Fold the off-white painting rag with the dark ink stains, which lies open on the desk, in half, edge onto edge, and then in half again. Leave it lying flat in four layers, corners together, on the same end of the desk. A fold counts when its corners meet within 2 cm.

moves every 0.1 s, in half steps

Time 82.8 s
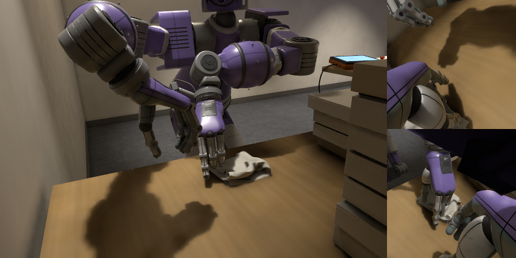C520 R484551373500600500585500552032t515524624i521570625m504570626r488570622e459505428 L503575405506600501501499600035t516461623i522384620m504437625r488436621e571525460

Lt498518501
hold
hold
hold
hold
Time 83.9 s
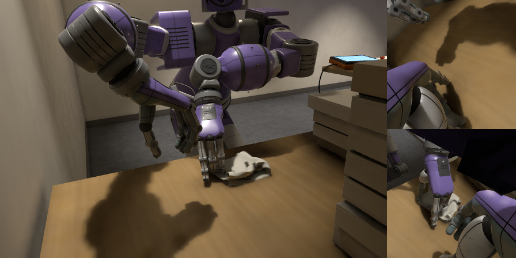C520 R484551373500600500585500552032t515524624i521570625m504570626r488570622e459505428 L503578405506600501501499600053t514478624i522384620m504437625r488436621e570527460

L500508500
hold
hold
Lt501493500
Lt501491500
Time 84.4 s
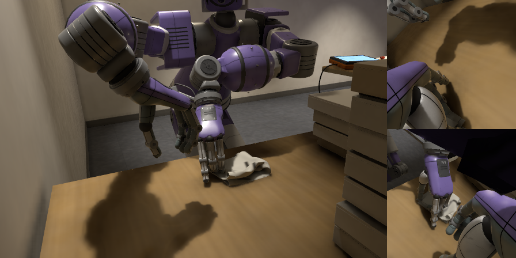C520 R484551373500600500585500552032t515524624i521570625m504570626r488570622e459505428 L503578405506600501501499600051t513477624i522384620m504437624r488436621e570527460

hold
hold
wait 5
Lt502494500
hold
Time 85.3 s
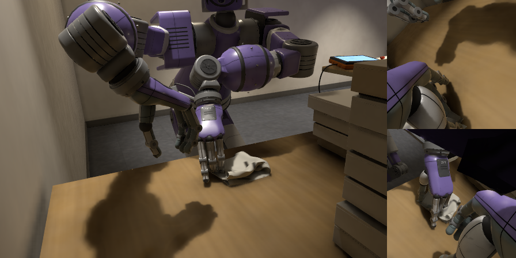C520 R484551373500600500585500552032t515524624i521570625m504570626r488570622e459505428 L503578405506600501501499600045t514470625i522384620m504437625r488436621e570527460

hold
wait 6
L500502500
L500496500
L500488500
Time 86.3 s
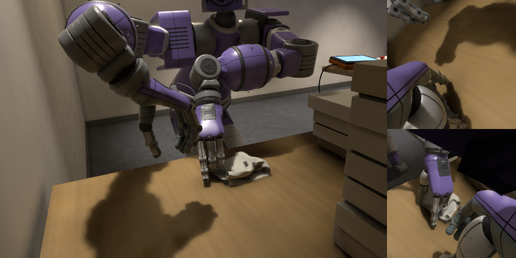C520 R484552373500600500585500552032t515524624i521570625m504570626r488570622e459505428 L503577405506600501501499600041t515466625i522384620m504437625r488436621e570527460

L500476504
L500462509
L501458512
L501470507
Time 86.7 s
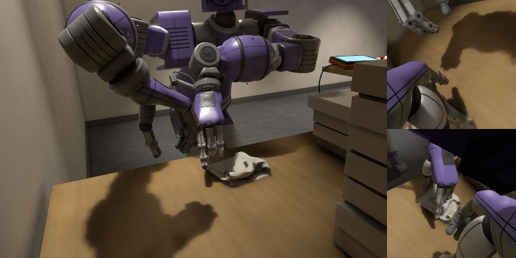C520 R484551373500600500585500552032t515524624i521570625m504570626r488570622e459505428 L503570407505600501501499600041t515466625i522384620m504437625r488436621e571524459

hold
hold
hold
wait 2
Lt498515500i501493496m500489500r500488501
